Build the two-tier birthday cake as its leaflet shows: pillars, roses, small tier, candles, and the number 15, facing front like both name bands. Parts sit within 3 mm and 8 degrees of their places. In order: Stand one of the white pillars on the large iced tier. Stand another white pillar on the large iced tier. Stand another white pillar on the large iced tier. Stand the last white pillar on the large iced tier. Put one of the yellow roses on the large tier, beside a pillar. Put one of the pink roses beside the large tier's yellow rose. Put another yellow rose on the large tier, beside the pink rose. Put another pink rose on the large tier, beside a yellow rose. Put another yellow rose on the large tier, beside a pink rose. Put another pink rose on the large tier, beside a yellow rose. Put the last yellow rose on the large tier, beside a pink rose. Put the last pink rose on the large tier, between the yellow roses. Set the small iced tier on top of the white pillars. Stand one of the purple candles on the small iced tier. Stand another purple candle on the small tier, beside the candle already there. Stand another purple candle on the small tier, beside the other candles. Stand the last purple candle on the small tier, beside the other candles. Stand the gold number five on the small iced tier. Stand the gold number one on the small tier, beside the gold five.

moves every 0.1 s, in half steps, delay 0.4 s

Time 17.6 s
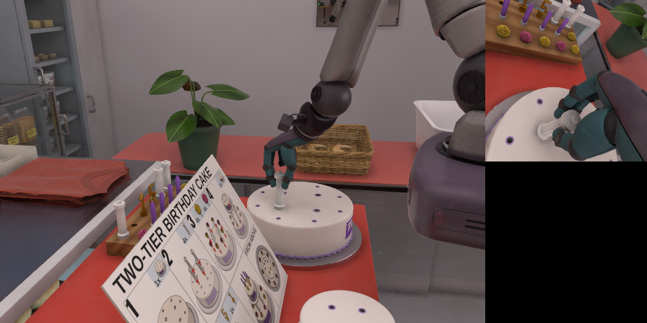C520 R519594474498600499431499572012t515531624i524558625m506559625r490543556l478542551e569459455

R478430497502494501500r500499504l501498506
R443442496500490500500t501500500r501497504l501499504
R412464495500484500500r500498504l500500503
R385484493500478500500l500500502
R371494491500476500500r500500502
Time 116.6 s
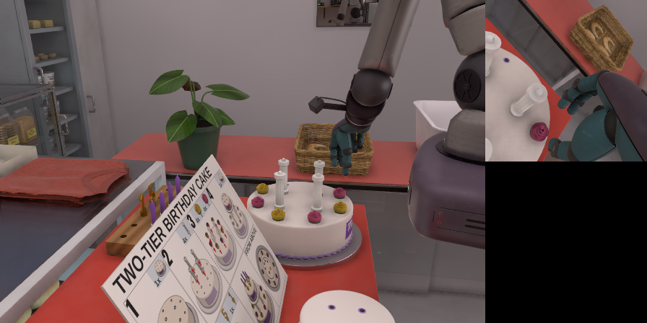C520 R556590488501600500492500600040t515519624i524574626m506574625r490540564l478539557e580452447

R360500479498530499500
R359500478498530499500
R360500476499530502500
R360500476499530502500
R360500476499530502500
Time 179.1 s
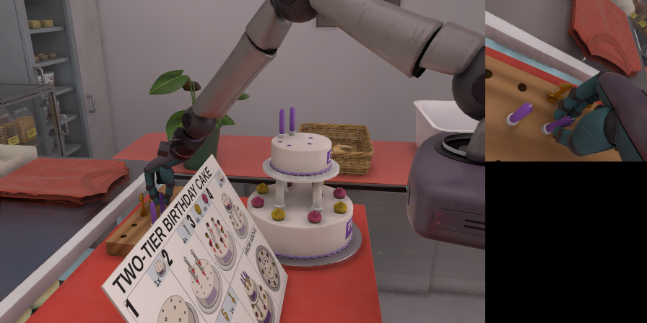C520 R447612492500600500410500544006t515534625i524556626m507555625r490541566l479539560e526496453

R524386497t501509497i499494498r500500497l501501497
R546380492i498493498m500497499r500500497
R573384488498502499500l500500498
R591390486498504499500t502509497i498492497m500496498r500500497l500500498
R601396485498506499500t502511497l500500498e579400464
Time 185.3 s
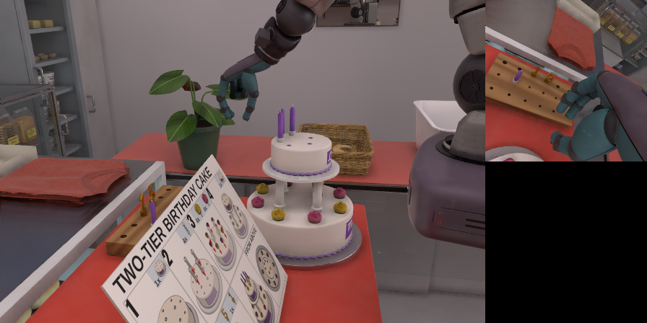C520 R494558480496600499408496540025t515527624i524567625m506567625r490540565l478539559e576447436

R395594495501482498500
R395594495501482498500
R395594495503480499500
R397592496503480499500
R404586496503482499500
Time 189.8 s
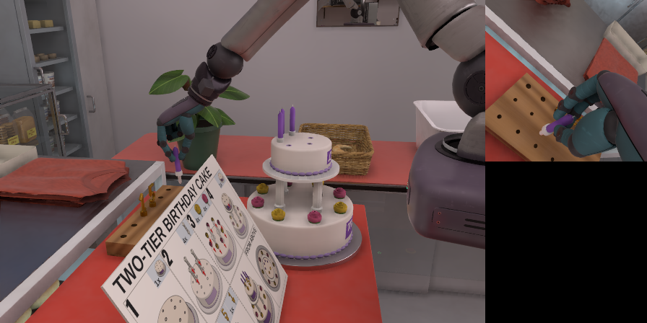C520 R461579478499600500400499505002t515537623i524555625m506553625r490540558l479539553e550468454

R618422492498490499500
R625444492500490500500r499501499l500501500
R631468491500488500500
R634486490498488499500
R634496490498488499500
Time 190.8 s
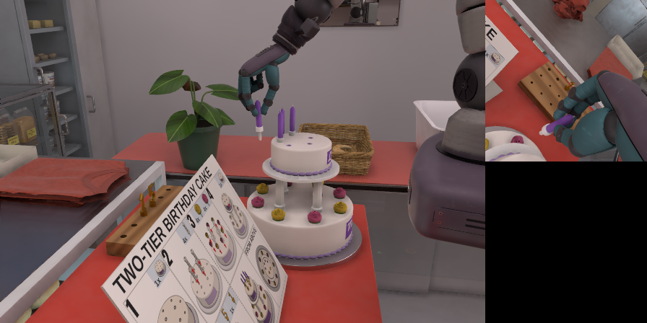C520 R510553475499600500400499490002t515537623i524555625m506553625r490543556l478542551e587446436

hold
hold
hold
hold
R503502499499500502500
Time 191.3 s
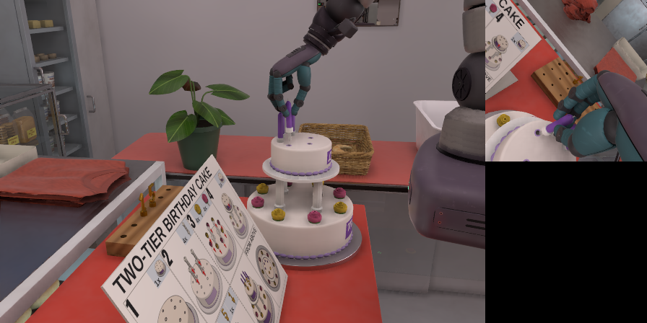C520 R523553474499600500401499486002t515537623i524555625m506553625r490543556l478542551e592444429

R504506501494500508500
R506510502494500513500
R506512502495500511500
R504514501
R503514499
R501514498
R501512498
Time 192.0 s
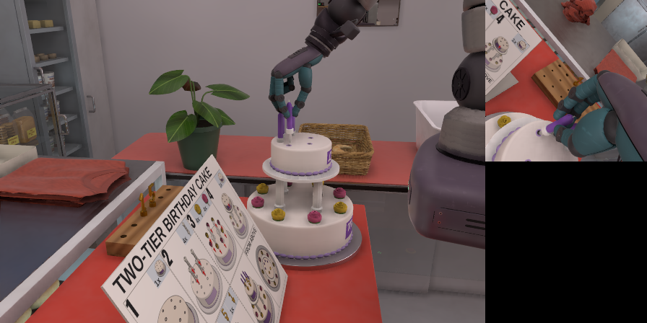C520 R524554474496600498401496486002t515537623i524555625m506553625r490543556l478542551e592444431

R501512498
R501512498i498491497m500496499
R503514499
R502514501
R503514499
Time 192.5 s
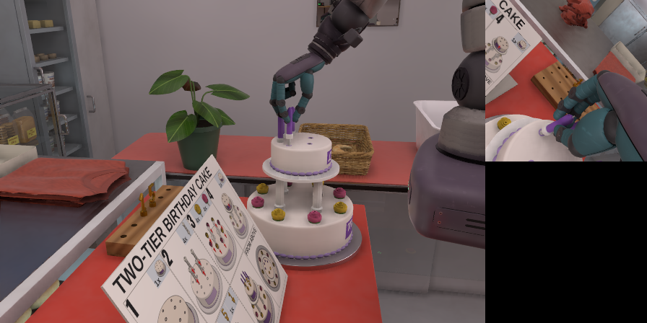C520 R524557474493600497401493486002t515537623i524555625m506553625r490543556l478542551e593445434

R501512498
R501510498
R501508498
hold
hold
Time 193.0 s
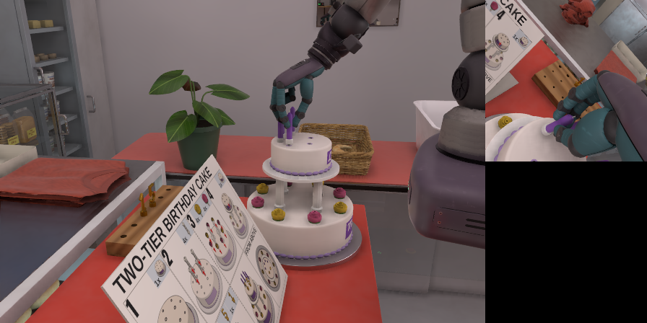C520 R524560474493600497401493486002t515537623i524555625m506553625r490543556l478542551e593446437

R503500499t501511497i498492497
R503496499t501505499i499496499m500498499
Rt500499500i500501500m500501500
R501492498t500498500i500503500m500503500
R501476498t500496500i500504500m500505500
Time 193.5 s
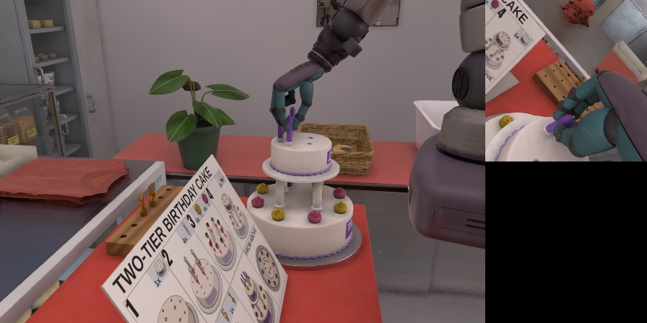C520 R524561474493600497401493486002t515537623i524555625m506553625r490543556l478542551e593447438

R500458500t500490500i500511500m500514500r500498502l500499501
R491438503i499510500m500513500r500498506l501498505
R477430509500504500500t500496500i499506500m500508500r500500505l501499503
R445444521500508500500r500500503l501499506
R417472531501512498500r500500502
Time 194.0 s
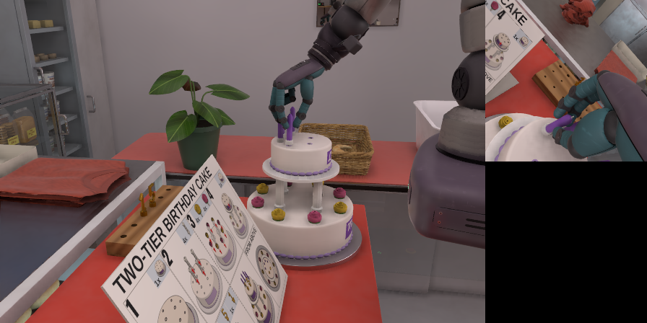C520 R524559474493600497401493486010t515533624i525559626m506557625r490542556l478542551e593446437

R391506541501516498500m500499500r500500502l500499504
R381534546501518498500r500500502
R381556546501518498500r500500502
R383572542501518498500r500500502
R387580540501518498500r500500502
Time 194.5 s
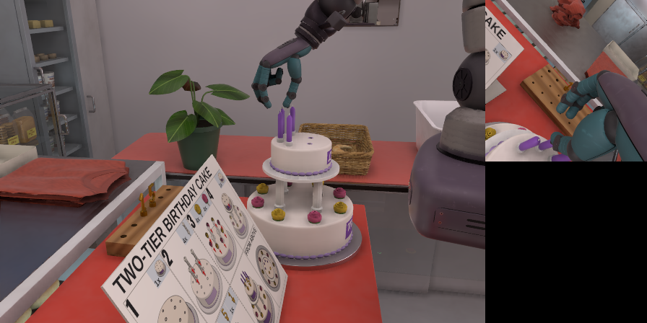C520 R515549477494600498401494490025t516527624i524567626m506567625r490541562l479539558e591445432

R387586540501518498500t500499500i500499500r500499502l501500500
R389586541504518498500t500504499i500497499m500498499r500499500
R389588541504516498500t500499500i500499500m501500500r500500501
R390586540504516498500t500504499i500497499m500498499r500500499
R390588540501516498500t500508499i499496499m500496499r500500497l500500498
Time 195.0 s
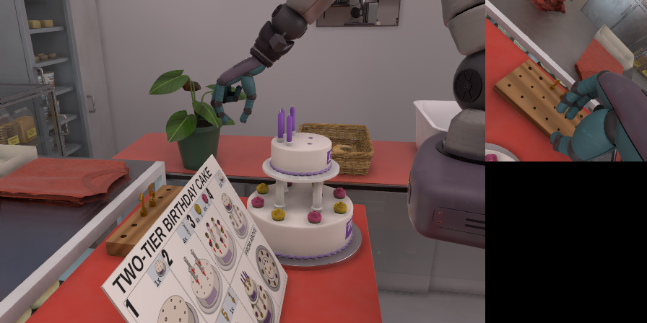C520 R491561487496600498400496503025t516527624i524567626m506567625r490541565l478539559e578453449

R390588540501518498500t501512497i499494498m499494498l501500497
R389588541503518499500r500500497e379598501
R389586541503518499500t499492502i501505501m500504501r500500502l500500502e379606491
R389586541503516499500m500505502r500500502l500500502e383616485
R389586541502516497500r500500502e391628480
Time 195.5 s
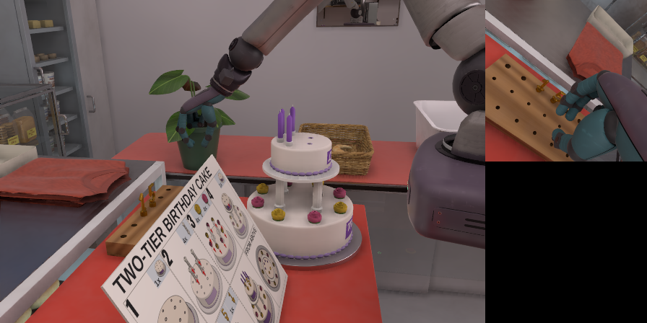C520 R469578495498600499401498514014t516533623i523562624m506563624r490540564l479539558e557468460

R395582538502516497500t500497501r500500502l500500501e400634477
R416566528503514499500r500500501e424616481
R442546519e449588483
R469524511e472554491
R487510506502502501500e486530496
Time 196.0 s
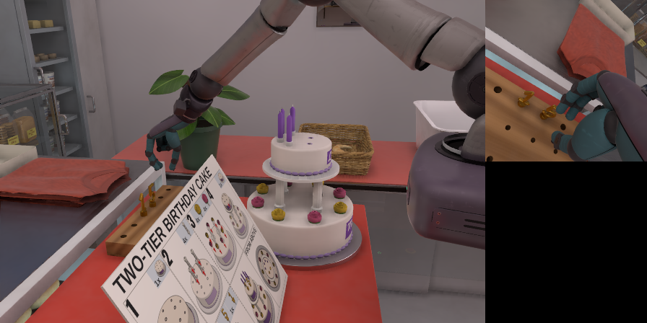C520 R447596504500600499403500525022t515528624i524566625m506565625r490540565l479539559e534489459

hold
R502500501
hold
hold
hold
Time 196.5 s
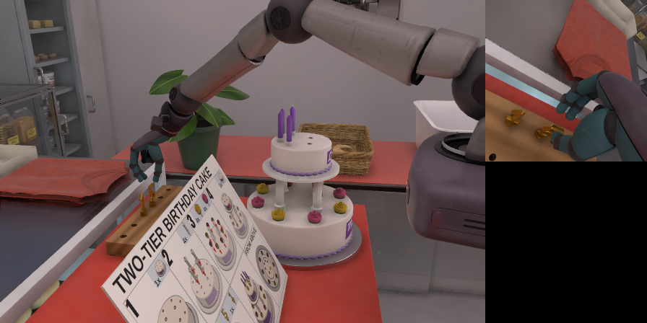C520 R437603507500600500405500530023t515528625i524566625m506565625r490540566l478539560e524505456

hold
Rt500496501i500506502m500497498
Rt500484502i498519503m499485486
Rt500470501i496530501m499478467
Rt500466498i492531497m501483457
Rt500476496i494520496m501494470
Ri496509497m501499486
Rm500500495
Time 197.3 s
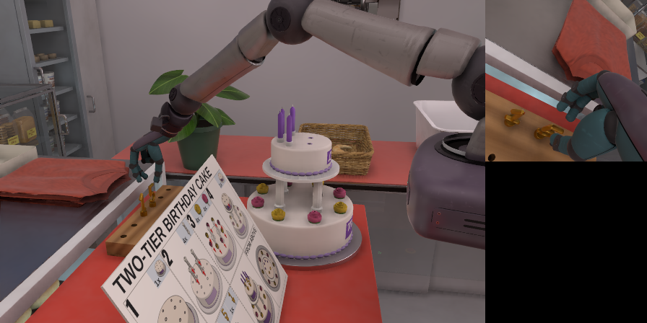C520 R437603507500600500405500530026t515526625i524570626m506563623r490540566l478539560e524505456

Rm500501496
hold
hold
hold
hold
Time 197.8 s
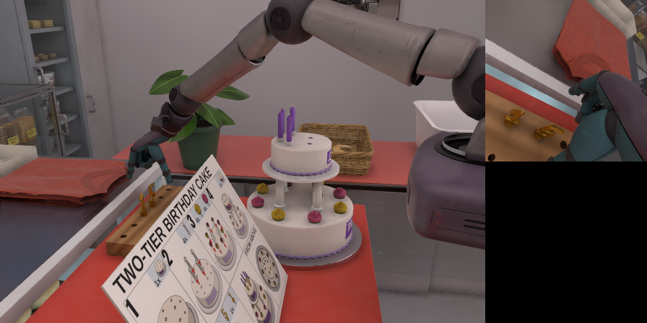C520 R437603507500600500405500530070t515488623i516604624m506542577r490540566l478539560e524505456

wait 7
R503500499t500513501i499492501
R504502501500502500500t500517501i499488501
Rt500515501i500489500
R506502499t500513500
R504512498t500514500i500492499
R503524499t500513500i500488500
R503528499t500511500i500488500
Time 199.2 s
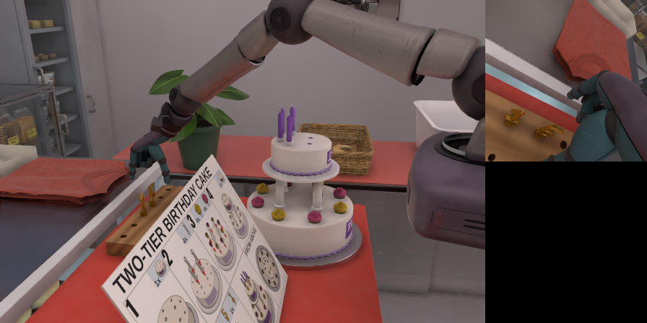C520 R437604507500600500405500530055t515499624i515595627m506544574r490540566l478539560e524505456

R503526499t500509500i500488500
Rt500508500i500488500
Rt500499500i500498500
Rt501505499i501493499m500500498r500500499l500500499
Rt500503500i500495500m500501500r500501500l501500500
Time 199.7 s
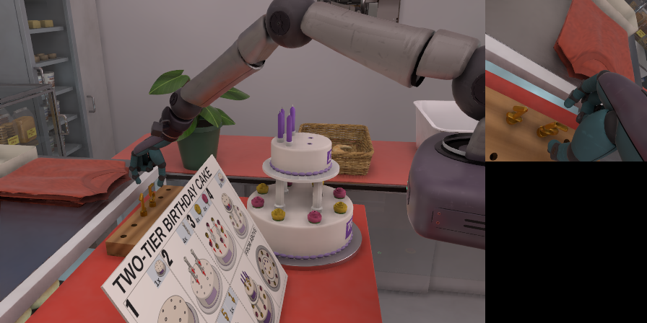C520 R437606507500600500405500531030t515517624i515581625m506544574r490540566l478539560e523507456

Ri499496500m500500501
Rt500503500i500497500m500500501r500500501
Rt500504500i500495500
Rt500504500
Rt500504500i500495500
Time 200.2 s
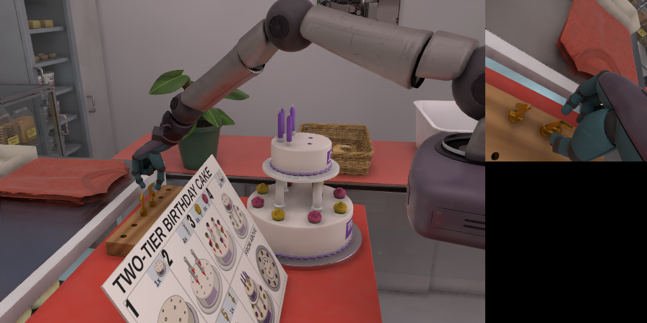C520 R437609507500600500405500531016t515526624i516569625m506544573r490540565l478539559e523509457

Rt500504500i501495500
Rt500504500i501495500
Rt500504500i501495500
Rt500504500i500495500
Rt500504500i500495500
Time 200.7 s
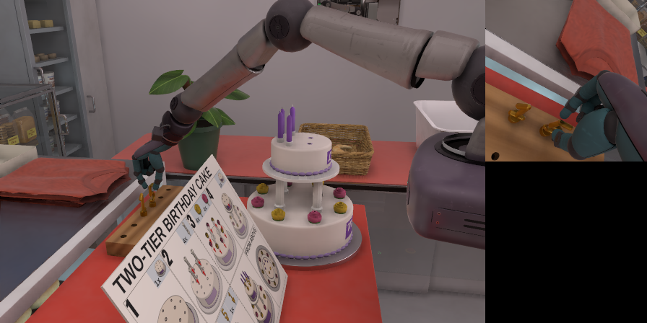C520 R437609507500600500405500531006t515532624i516562626m506544574r490540566l479539560e523509457

Rt500503499i500496499
Rt500507497i501492496m500500498r500500498l500500498
Rt501511496i502489495m500500497r500500497l500500497
R503496499m500500497r500500497
R503484499t501511496m500500497r500500497l501500497
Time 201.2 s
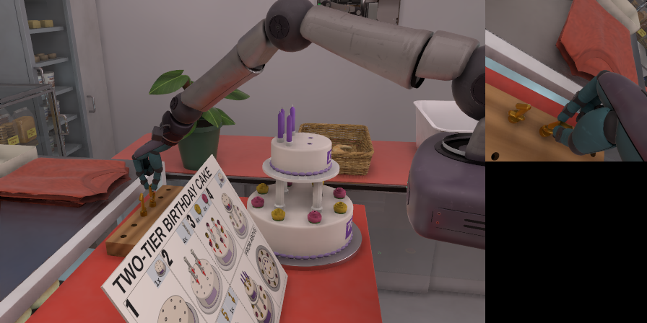C520 R437609507500600500405500531000t515536625i516556626m506544574r490540566l479539560e523509457

R503464499m500500497r500500497
R511432498m500500497r500500497l501501498
R525402495t501511497m500500497r500500497l500500498
R550386490
R576384483m500500497r500501497l500500498
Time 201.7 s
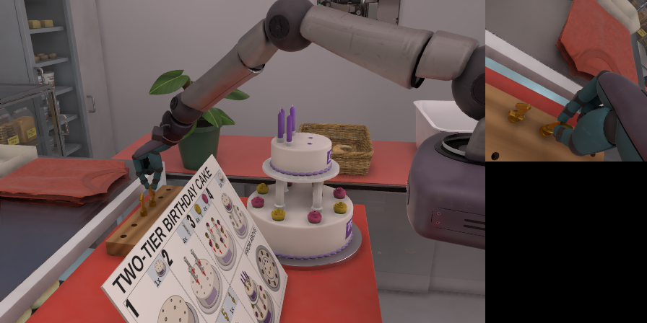C520 R437608507500600500405500531000t515537624i516555625m506544571r490540563l479539556e523508457

R595388479
R604390478498498499500m500500497l500501499
R606392477
R606394477m500501498r499501499l500501499
R606394477
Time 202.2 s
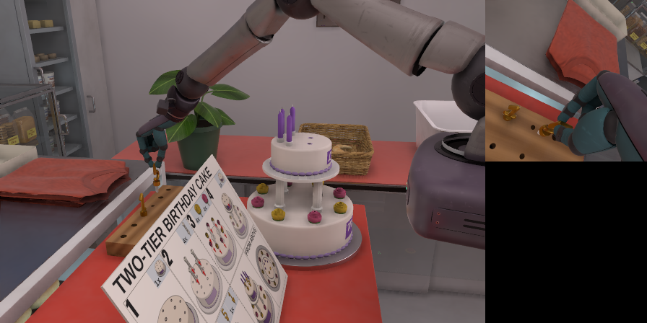C520 R443591506500600500405500531000t515537624i516555625m506544566r490540559l479539553e529491455

R606394477
R606394477498498499500r500502499l500501499e586414447
R606394477
R606394477
R608392478
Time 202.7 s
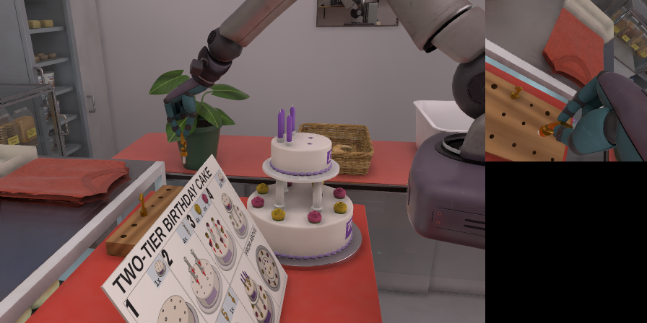C520 R463570502500600500405500531000t515537624i516555625m506545563r490541557l478541551e547468450

R608392478500498500500
R608394478
R608394475
R609400476
R615420475
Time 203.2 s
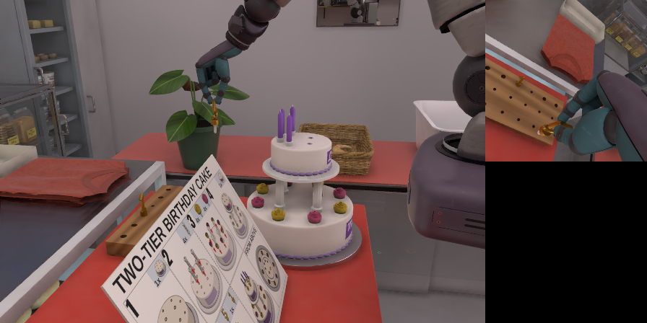C520 R484549497500600500405500530000t515537624i516555625m506545563r490543556l478542551e565452438

R623450474499498497500
R628496474
R628536474498498499500
R622568475
R614584477
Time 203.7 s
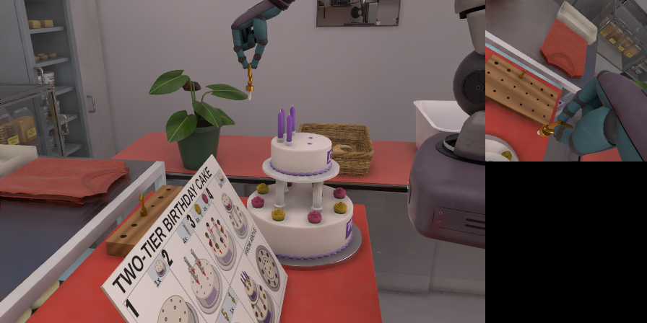C520 R505529493499600500404499529000t515537624i516555625m506545563r490543556l478542551e581443423

R587592481
R562590486
R534574492
R517552497
R508528498
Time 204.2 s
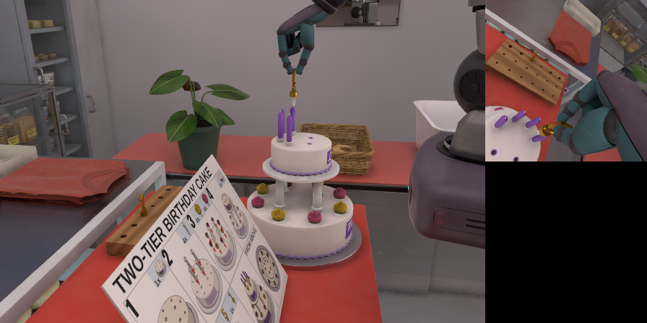C520 R529535488500600500404500528000t515537624i516555625m506545563r490543556l478542551e590441413

hold
hold
hold
hold
R500502500501500498500
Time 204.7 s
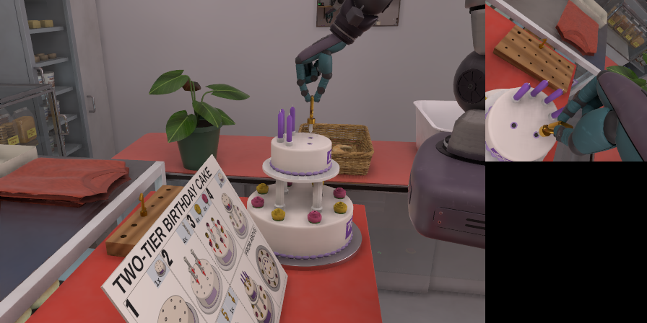C520 R537549486500600500404500528000t515537624i516555625m506545563r490543556l478542551e588442418

R498506499504500498500
R497510498505502496500
R498512499505502496500
R498514499
R500514500
R501514498
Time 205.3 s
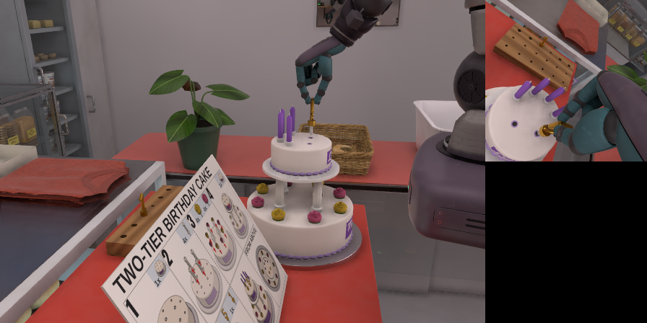C520 R537550486501600501404501528000t515537624i516555625m506545563r490543556l478542551e588442418

R503514499
R503514499t502511496
R502512501
R500512500
R501512498
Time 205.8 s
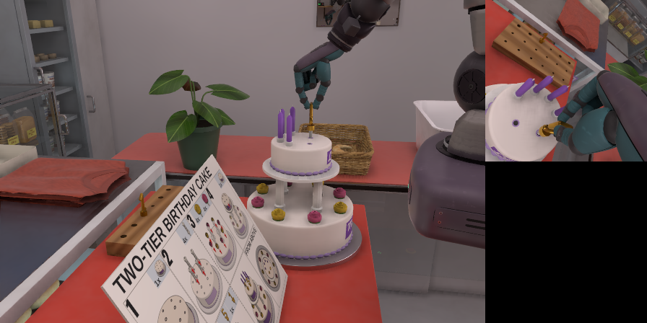C520 R537553486502600502404502529000t515537624i516555625m506545563r490543556l478542551e587442419

R503514499
R503514499
R503514499
R503510499
hold
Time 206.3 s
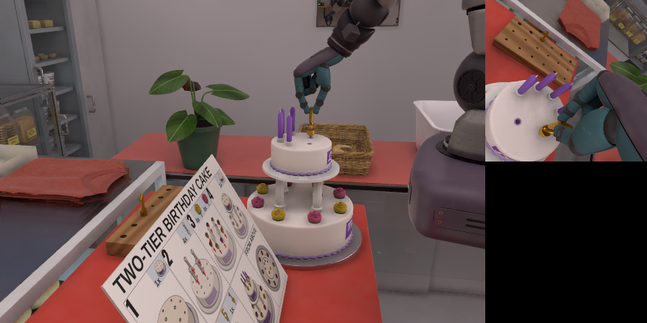C520 R537555486502600502404502529000t515537624i516555625m506545563r490543556l478542551e586442421

hold
R501502498
hold
Rt502510497i501491497
Rt502511497i502490497
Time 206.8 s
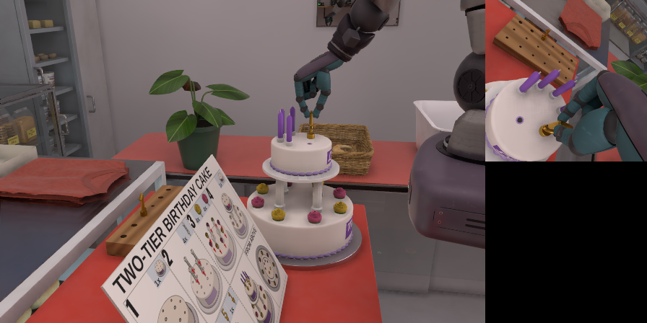C520 R537557486502600502404501529000t515537624i516555625m506545563r490543556l478542551e586443423

Rt501506498i501495498
Rt500501500i500499500
Rt500498500i500502500
Rt500496500i499504500
Rt500492500i499509500m500500502r500499502l500499501
Rt500492500i499509500m500498504r500498504l500499503
Rt500496500m500499507r500497505l501498506
Rm500500505r500499506l500500504
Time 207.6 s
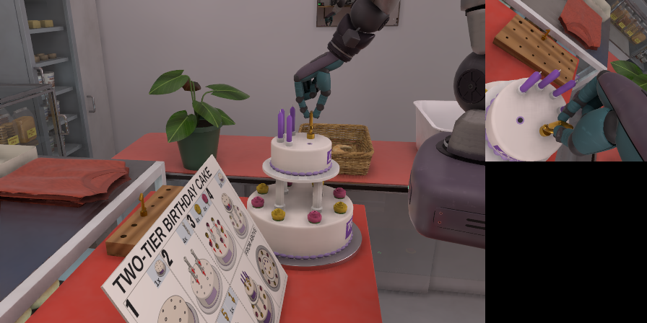C520 R537558486502600502404501529000t515536624i516556626m506545563r490543556l478542551e586443423

Rm500500503l500500502
Rm500500502r500501503l500500502
R502498501m500500502r500500502
R502494501m500500502r500500502
R500480500m500500502l501500502
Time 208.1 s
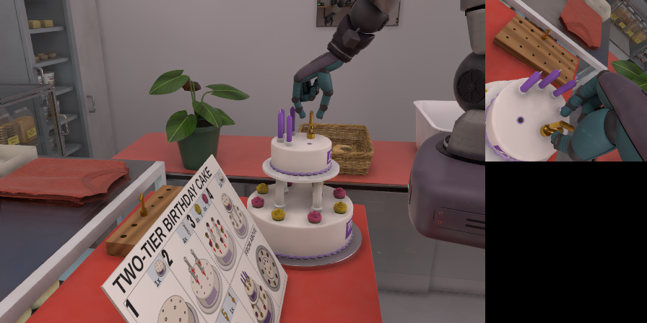C520 R537558486502600502404502529012t515528624i515566625m506544569r490540561l478540556e586443423

R498458499m500500502r500499501
R483446501m500500502
R456452502l500499501
R422468506
R389484508
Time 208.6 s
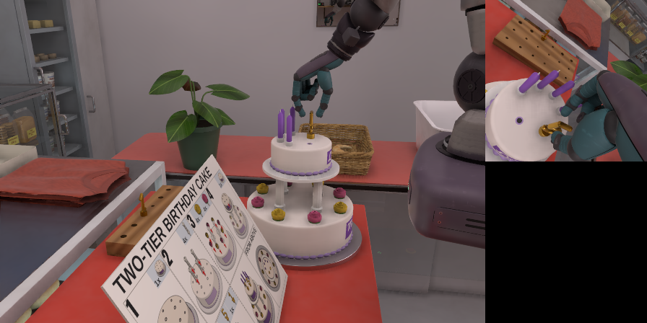C520 R537556486502600502404502529012t515528624i515566625m507543572r490541565l479540558e586443422

R370498512499500502500
R358514511
R359534510
R365556509501502503500
R370574507
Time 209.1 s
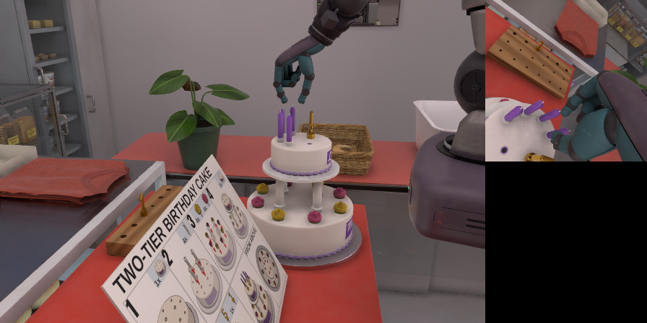C520 R524549487503600502404502529011t515528624i515566625m507543574r490540566l478539560e585442420

R375586508
R376590509
R376590509499500502500
R378590510e395580550
R378590510e392586539
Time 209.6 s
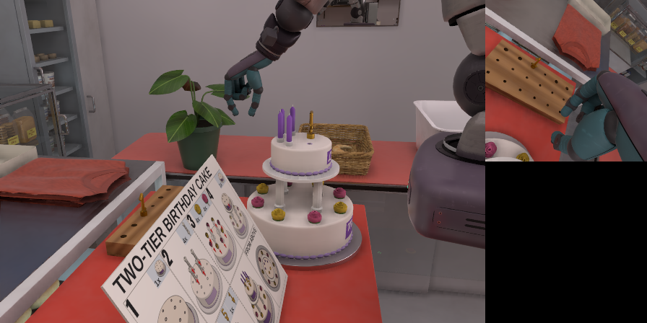C520 R496558489502600502404501530011t515528624i515566625m507543574r490540566l478539560e571448433

R378590510501502503500e394592530
R379590509e395600521
R379590509e396608512
R379592509e397618504
R380590511501500503500e401626497
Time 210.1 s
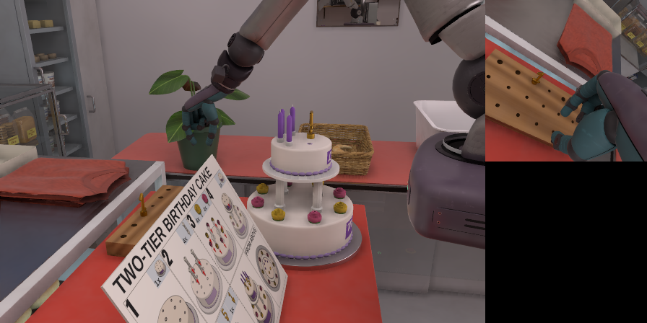C520 R471576491502600501404502530011t515528624i515566625m507543574r490540566l478539560e550462445

R381588510
R396576508
R426556503
R457532503
hold
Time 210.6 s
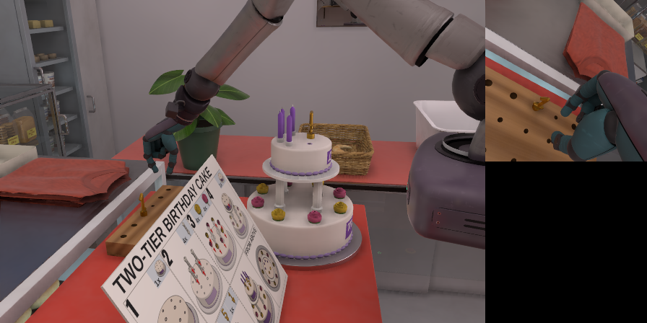C520 R449592493501600500405501530011t515528624i515566625m507543574r490540566l478539560e529483447

R496504502
hold
hold
hold
hold
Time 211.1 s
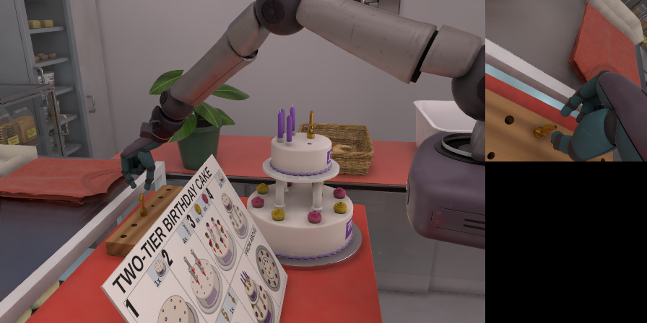C520 R434603494501600500405500530011t515528624i515566625m507543574r490540566l478539560e519500445

hold
hold
R502498501
hold
R503498502
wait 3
R503516499499502502500
R503532499
R504540498
R503532499
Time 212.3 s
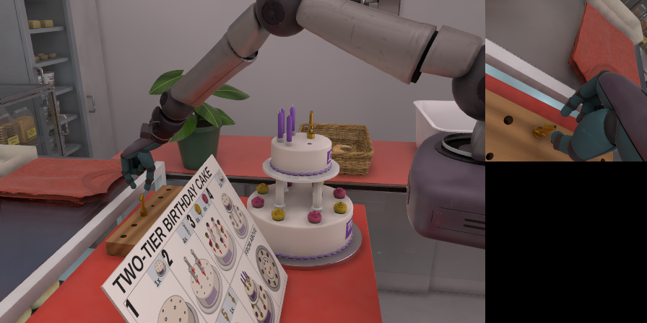C520 R434603495500600501405500530011t515528624i515566625m507543574r490540566l478539560e519501445

R503520499
R503508499
hold
R503500499t500504500i500495500
hold
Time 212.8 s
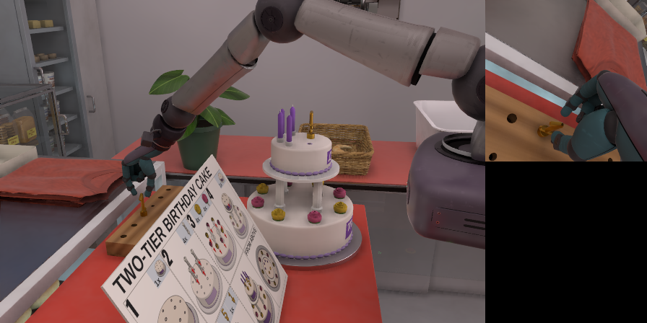C520 R434609494500600500405500531011t515528624i515566625m507543574r490540566l478539560e518504447

Rt500504500i500495500
Rt500503500i501494500
Rt500503500i501495500
Rt500503500i501494500
Rt500504500i501494500
